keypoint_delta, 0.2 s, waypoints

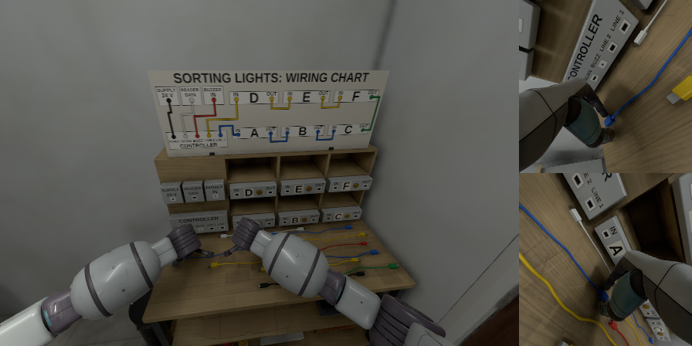R 22 673 576, 46 88 9, -19 0 98, 15, tips 21 33 153, 23 83 155, 9 54 93. L -337 672 516, -46 88 -8, 17 0 -99, 16, tips 21 -32 153, 23 -83 155, 9 -54 92. Base. Head 0 29. Camera 695, 0 48 88, 100 0 0

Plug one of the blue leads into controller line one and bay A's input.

R499503499501500496499500504t500500500i500500501m500500500 L500503499499500504501500496t500500500i500500500m500500500 B500500500
